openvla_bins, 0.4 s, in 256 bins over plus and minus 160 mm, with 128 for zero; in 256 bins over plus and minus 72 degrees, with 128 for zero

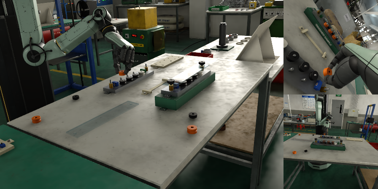R -84 -106 1225, -8 100 6, 82 10 -57, 12, tips 19 34 149, 21 75 150, 8 54 75, -13 52 67. Base. Camera 435, -6 -93 -37

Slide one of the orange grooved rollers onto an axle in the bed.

118 122 170 128 128 128 0 128 128 128 128 128 128 128 128 128 128 128 128 128 128 128
